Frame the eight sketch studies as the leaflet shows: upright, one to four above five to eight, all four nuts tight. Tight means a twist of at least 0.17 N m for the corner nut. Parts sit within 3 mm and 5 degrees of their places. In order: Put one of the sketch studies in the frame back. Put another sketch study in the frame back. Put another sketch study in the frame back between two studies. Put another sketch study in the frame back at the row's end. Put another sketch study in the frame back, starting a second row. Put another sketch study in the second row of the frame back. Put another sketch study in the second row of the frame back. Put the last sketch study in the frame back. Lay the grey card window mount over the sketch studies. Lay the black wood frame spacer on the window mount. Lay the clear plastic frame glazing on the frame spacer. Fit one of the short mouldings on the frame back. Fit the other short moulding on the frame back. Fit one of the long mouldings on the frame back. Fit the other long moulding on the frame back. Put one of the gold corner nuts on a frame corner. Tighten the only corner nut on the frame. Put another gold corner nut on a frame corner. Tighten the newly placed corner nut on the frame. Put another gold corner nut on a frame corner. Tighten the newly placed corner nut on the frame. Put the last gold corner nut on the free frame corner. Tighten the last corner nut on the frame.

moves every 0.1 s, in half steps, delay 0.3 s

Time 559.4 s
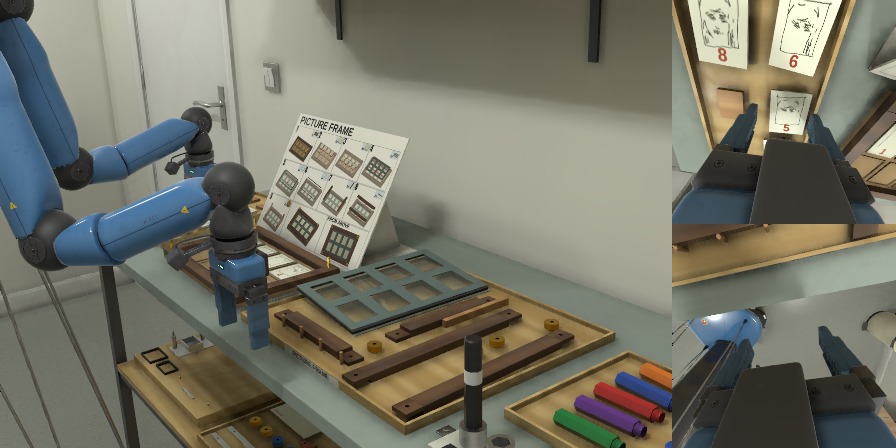C518 R458633529501600500556500417094e383597546 L411645722500600500563501422073e352598671

L504510498500494500500
L502510500
L500508500
L498506500
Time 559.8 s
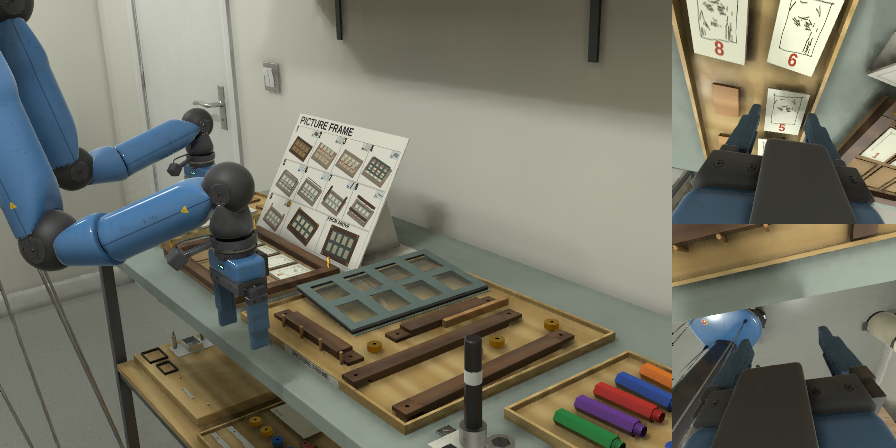C518 R458633529501600500556500417094e383597546 L412646721499600500568501427065e352598670

hold
hold
hold
L500500500500500498496
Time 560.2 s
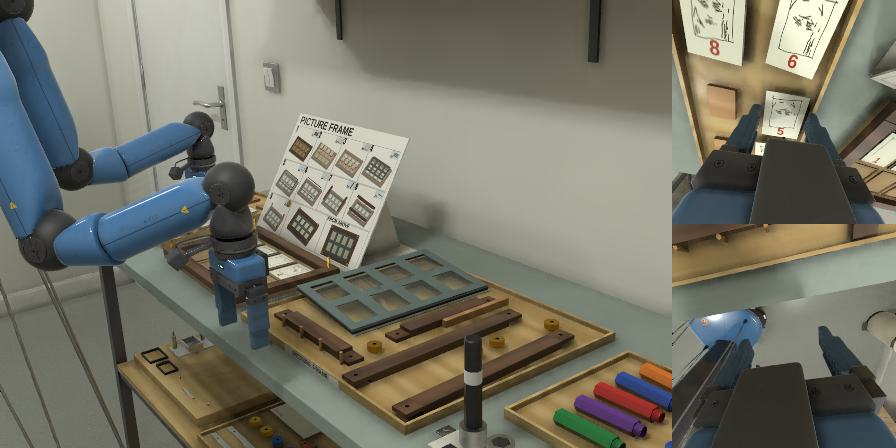C518 R458633529501600500556500417094e383597546 L413648721499600500569501427065e352598670

L500502500
L500504500
L500506500
hold
hold
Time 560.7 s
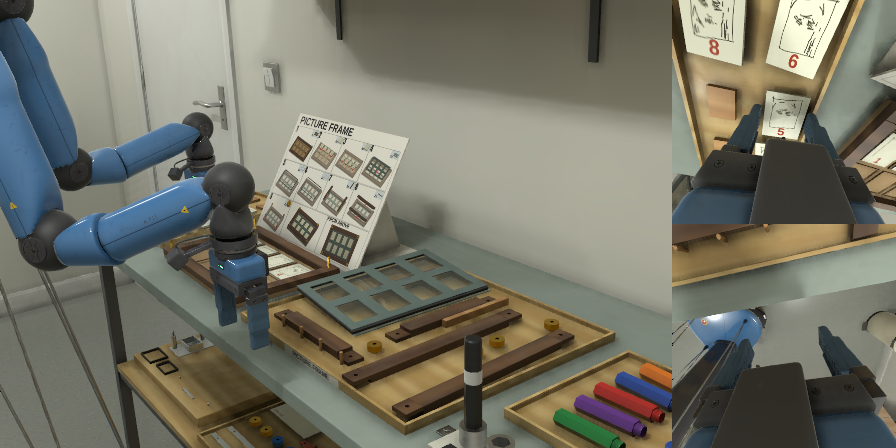C518 R458633529501600500556500417094e383597546 L412648721500600500569500427061e351598670

L500502500500500502490
hold
hold
hold
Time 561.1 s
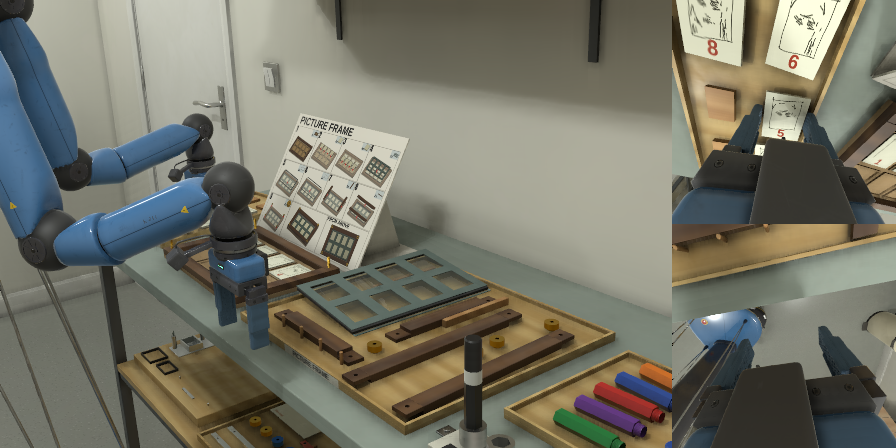C518 R458633529501600500556500417094e383597546 L413649721500600500569500427060e351598670

L500502500500500500493
L500502500500500500504
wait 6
L500482500
L500462494
L506456471500502500500
L510464447500504500500
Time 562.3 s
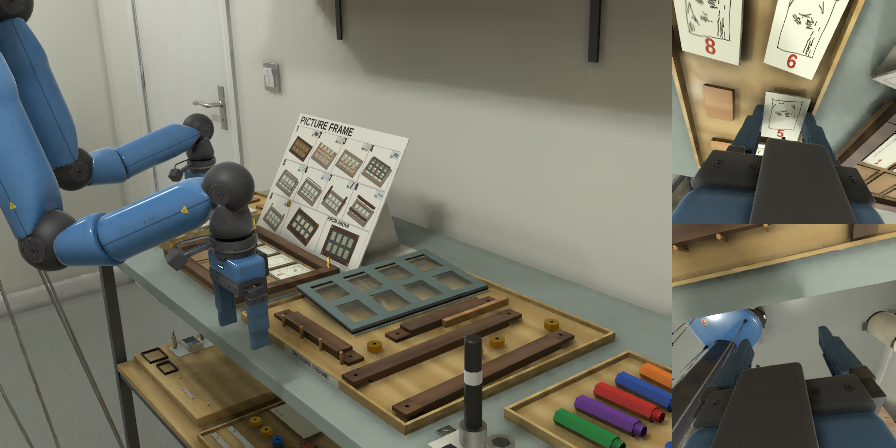C518 R458633529501600500556500417094e383597546 L413649721500600500569500427055e351598670

L515478433500506500500
L514492425500508500500
L514498421498510500500
L516498423498510500500
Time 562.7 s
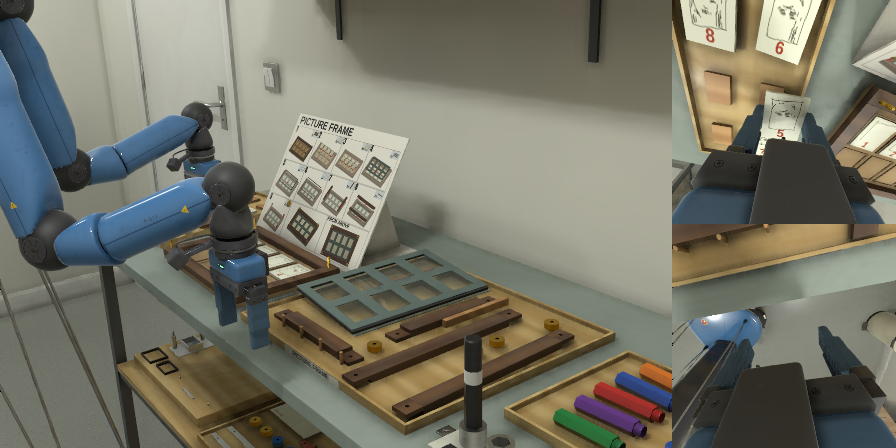C518 R458633529501600500556500417094e383597546 L414641715500600501568500426055e351598668

L518498418498508500500
L516502415498508500500
L512504417500508500500
L510504419500508500500
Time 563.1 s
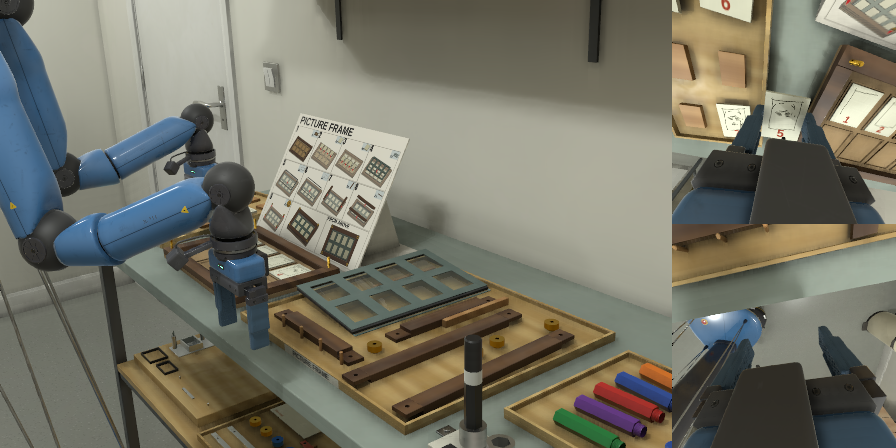C518 R458633529501600500556500417094e383597546 L417639697500600501562501422055e348599663

L508510419498508498500
L506520425498508498500
L503528454
L499532482
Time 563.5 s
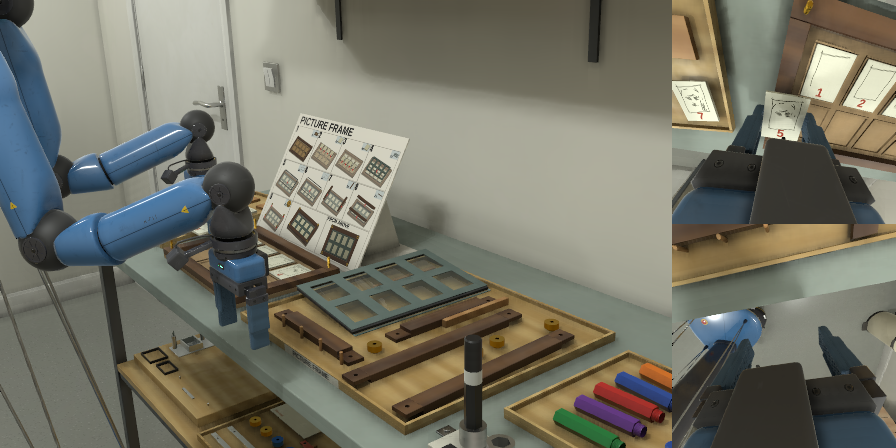C518 R458633529501600500556500417094e383597546 L420640679499600501557501418055e345600659

L498522498
hold
L500500500
hold
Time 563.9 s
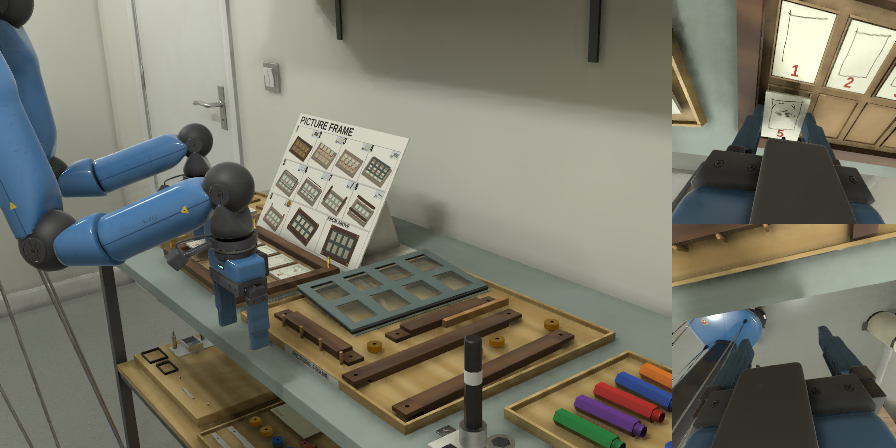C518 R458633528501600500556500417094e383597546 L420646668500600500555500416055e342600658

hold
hold
L500500500
L502502498500502500500
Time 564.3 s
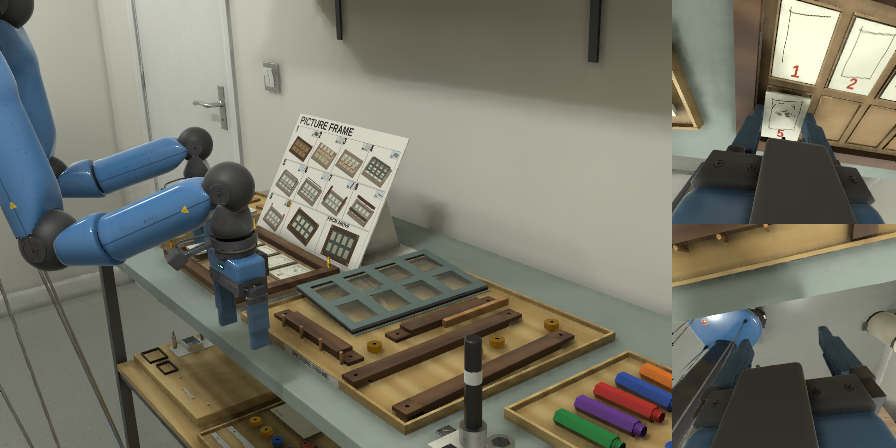C518 R458633529501600500556500417094e383597546 L420647668500600500555500416055e342600658

L502506498
L502506498500502500500
L500506496
L500508496
L500508498
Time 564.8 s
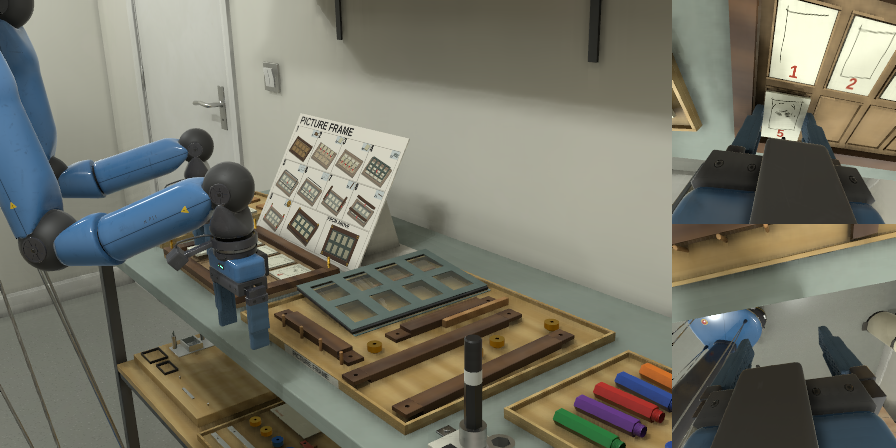C518 R458633529501600500556500417094e383597546 L421648667500600500554500416055e342600658

hold
L498502498
hold
L500500500
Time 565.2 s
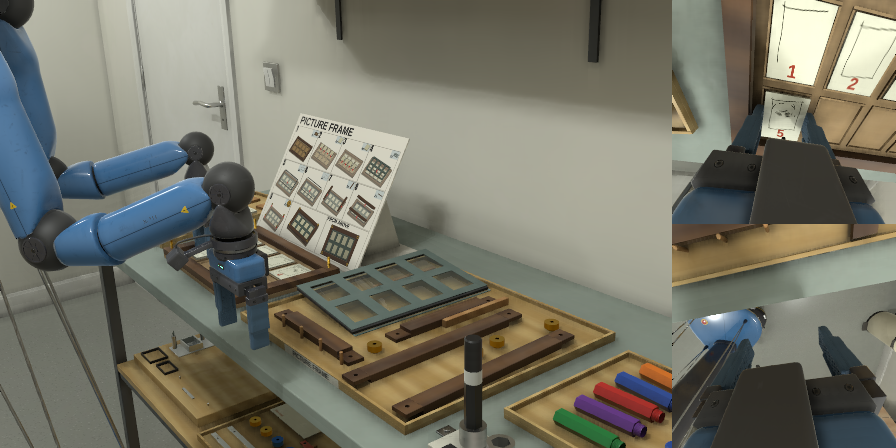C518 R458633529501600500556500417094e383597546 L421649667500600500553500415055e342600658

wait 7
L500500502
hold
L498500502
hold
hold
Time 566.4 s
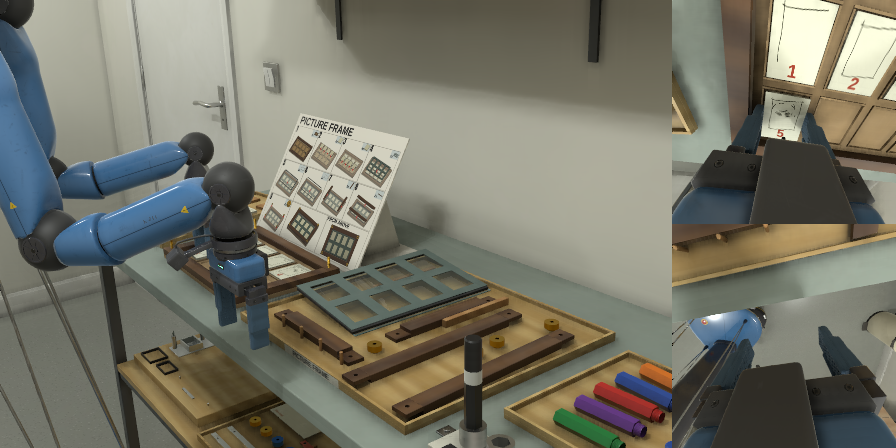C518 R458633529501600500556500417094e383597546 L421649667500600500553500415055e342600658

hold
L500500502
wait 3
L500498502
hold
hold
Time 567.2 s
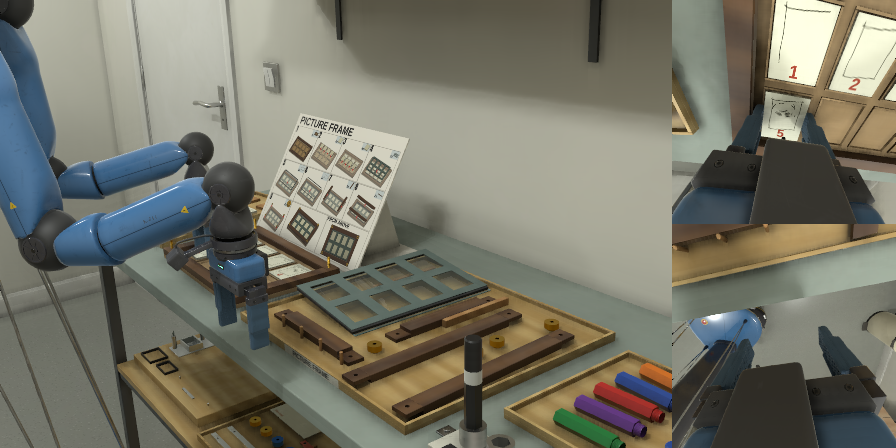C518 R458633529501600500556500417094e383597546 L420649667500600500553500415055e342600658

hold
L500500498500500500515
L500500498500500500505
hold
L500498500
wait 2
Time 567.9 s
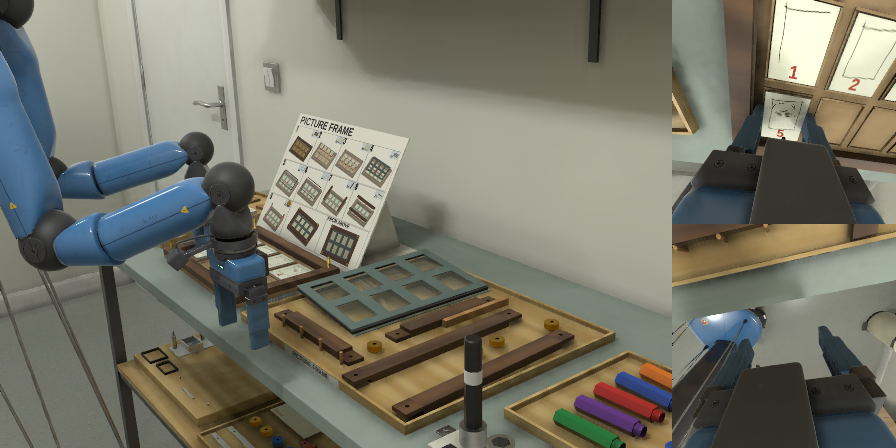C518 R458633529501600500556500417094e383597546 L421649667500600500553500415059e342600658

hold
hold
hold
L500480500
L500460506500500500504
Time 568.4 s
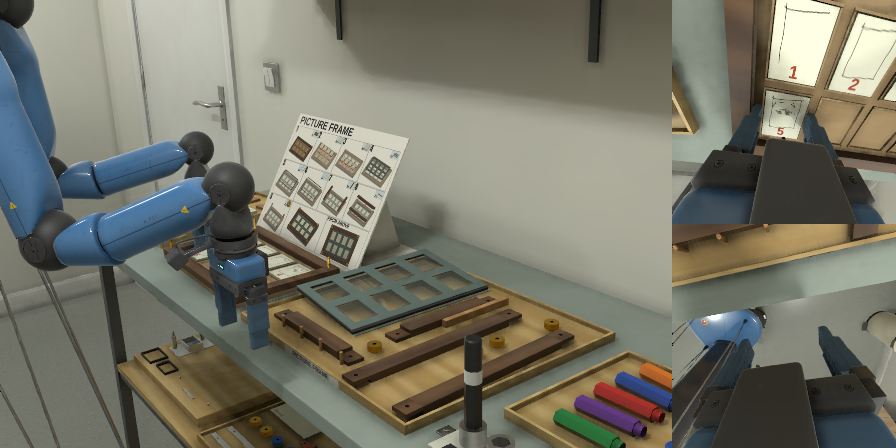C518 R458633529501600500556500417094e383597546 L421649667500600500553500415060e342600658

L498456526
L494464549498498502500
L491478569
L490490583500498500500
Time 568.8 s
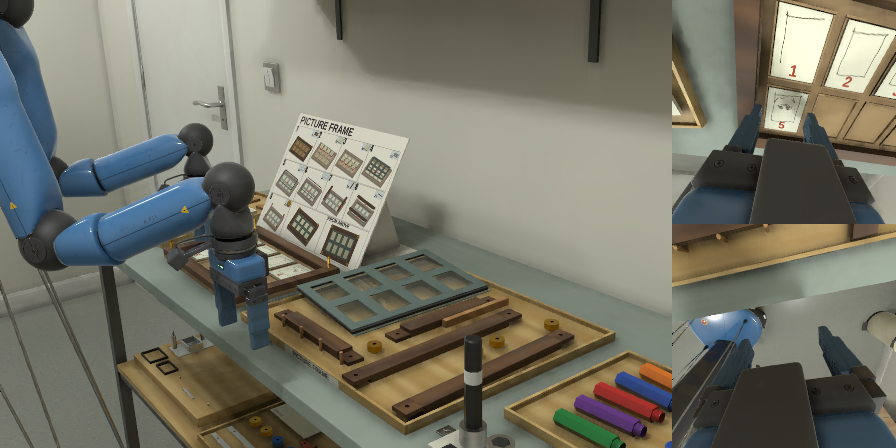C518 R458633529501600500556500417094e383597546 L421643668500600500553500415060e343600658

L490498585
L492498585
L496498583502498500500
L502498580
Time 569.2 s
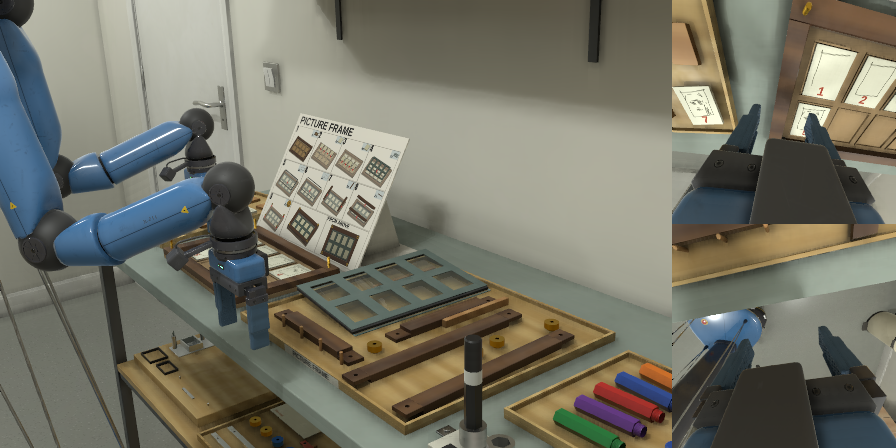C518 R458633529501600500556500417094e383597546 L419639684500600499555499416064e345600660

L512496581
L522496585
L526498582500498500500
L526498580
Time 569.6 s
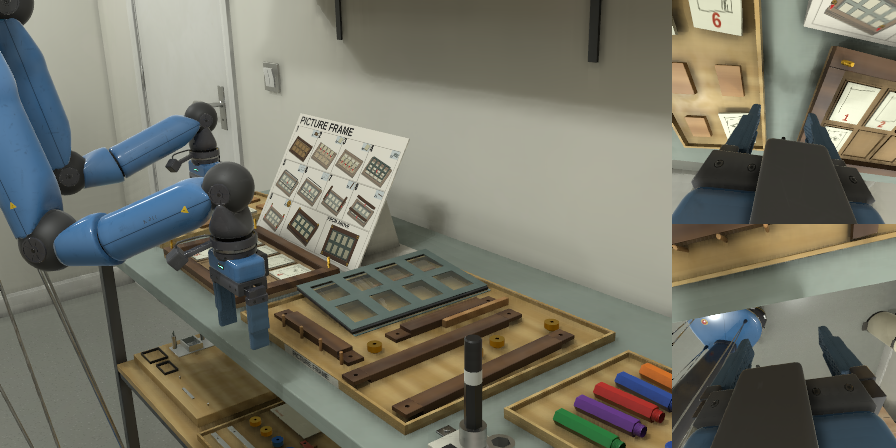C518 R458633529501600500556500417094e383597546 L419639703500600499555499417064e350599665

L526498580502498500500
L524500580
L522508579502498500500
L521516571
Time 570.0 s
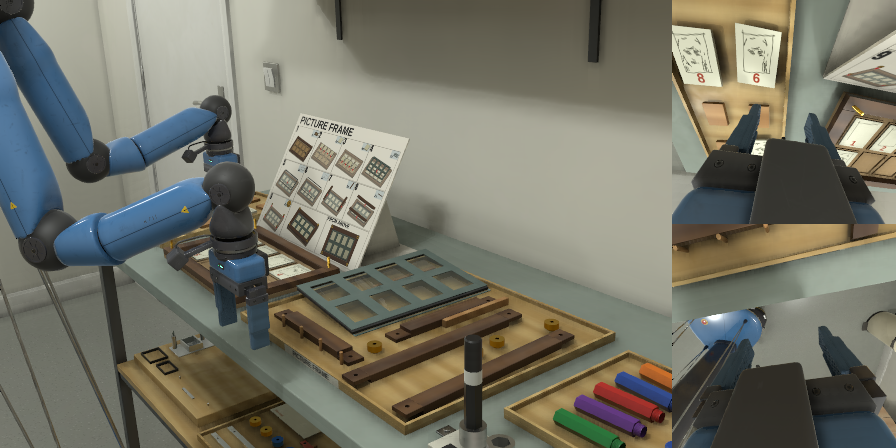C518 R458633529501600500556500417094e383597546 L425638721500600499556499417064e360595674

L513526543
L505532516
L500522502
hold
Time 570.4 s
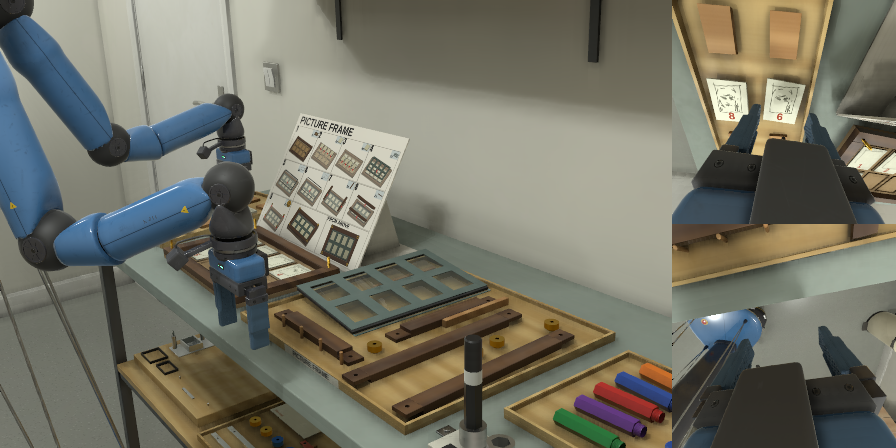C518 R458633529501600500556500417094e383597546 L430641737500600499557500418064e369589685

hold
hold
L500502498
L500506496
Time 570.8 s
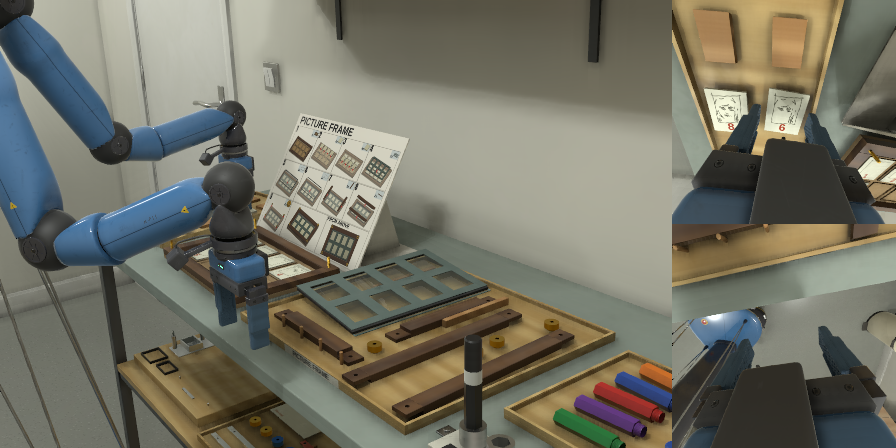C518 R458633529501600500556500417094e383597546 L430645738500600500557500418064e370588686

L500508494
L500510494
L500510498
L500512500
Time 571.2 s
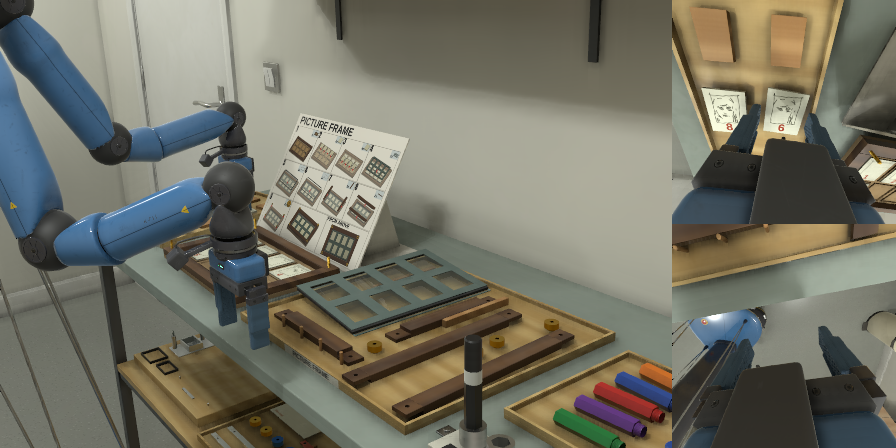C518 R458633529501600500556500417094e383597546 L430646738500600500557500418064e370589686

L500508502500498500500
L500504502
L500500502500500500500
L500500500
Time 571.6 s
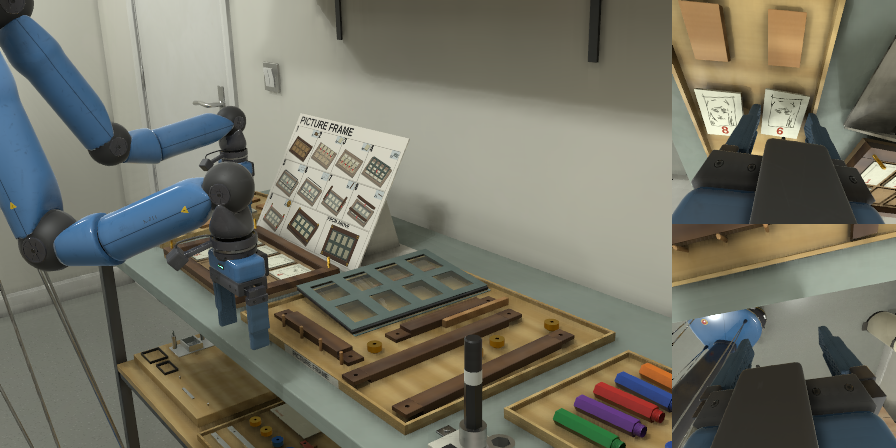C518 R458633529501600500556500417094e383597546 L430649737500600500557500418064e369589686

hold
hold
L500500500500500500486
hold
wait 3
